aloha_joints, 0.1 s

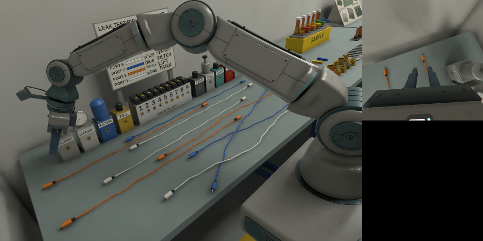R joints -19 55 33 59 -11 48 -35, 638 470 980, 12 46 -88, 96 -28 -1, 26. Torso joints 510. Base. Camera -41 506 1353, 68 -51 -52, -65 -75 -12
[-0.327, 0.965, 0.568, 1.028, -0.185, 0.846, -0.603, 0.24, 0.510, 0.000, 0.000, 0.000]

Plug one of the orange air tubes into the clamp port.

[-0.393, 1.102, 0.576, 0.847, -0.199, 0.876, -0.665, 0.24, 0.510, 0.000, 0.000, 0.000]
